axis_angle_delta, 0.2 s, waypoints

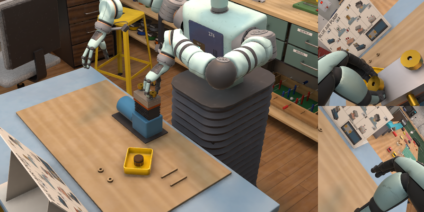R 474 -209 1049, 0 0 -100, 99 17 0, 81, tips 12 -10 103, 18 89 104, 3 89 105. L 403 41 1000, 1 0 -100, -99 -16 -1, 24, tips 13 -19 104, 18 -56 105, 4 -55 106. Base. Camera 1162 1010 1767, -53 -65 -55, -78 63 1

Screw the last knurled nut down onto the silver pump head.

right position: 0.0 0.0 0.0; rotation: 0.90 -0.43 -0.05 0.1; thumb: 0.0 0.0 0.0; index: 0.0 -0.1 0.0; middle: 0.0 0.0 0.0
left position: 0.0 0.0 0.0; rotation: 0.69 0.63 -0.36 0.2; gripper: 0.7; thumb: 0.1 -1.6 -0.4; index: 0.0 0.6 -0.2; middle: 0.0 0.2 -0.2
base: 0.0 0.0 0.0
